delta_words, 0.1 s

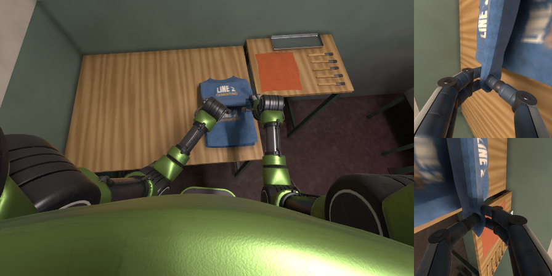R 225 805 494, -7 60 80, -6 -80 60, 0, tips 0 -11 144, 12 4 148, -12 5 147. L 12 805 474, -8 60 80, 5 80 -59, 0, tips 0 11 145, 12 -5 148, -12 -6 147. Base. Camera 980, 0 94 35, 100 0 0

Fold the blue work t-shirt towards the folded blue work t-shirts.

R right 3 down 15 near 20 tipaway 0t500525486i500477487m500479488 L right 1 down 14 near 19 tipaway 0t500474485i500524487m500522488 B500500500
